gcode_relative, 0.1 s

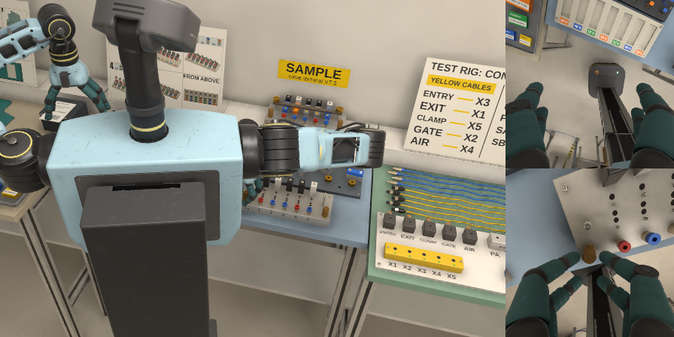R 328 -204 51, 0 0 -100, -59 -81 0, 23, tips 18 -19 131, 19 19 131, -19 17 130, -19 -17 131. L 362 204 341, 0 0 -100, 0 -100 0, 112, tips 19 66 131, 19 -66 131, -19 -66 131, -19 66 131. Base. Camera -620 -89 992, 75 -11 -66, -11 -99 4

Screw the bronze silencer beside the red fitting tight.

T1 G91 G1 X-0.5 Y-4.1 Z-0.3 A0.0 B0.0 C12.6 S23.3
